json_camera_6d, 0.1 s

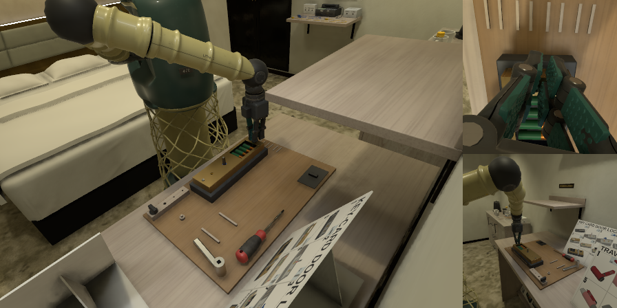R 91 -68 957, 9 79 61, 55 47 -69, 8. Base. Camera 620, -9 -79 -61
{"arm": {"position": [0.091, -0.068, 0.957], "rotation": [0.833, -0.397, 0.387, 0.547, 0.475, -0.690], "gripper": 0.008}, "base": [0.000, 0.000, 0.000]}

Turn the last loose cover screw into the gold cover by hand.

{"arm": {"position": [0.092, -0.065, 0.952], "rotation": [0.989, -0.145, 0.036, 0.116, 0.598, -0.793], "gripper": 0.000}, "base": [0.000, 0.000, 0.000]}
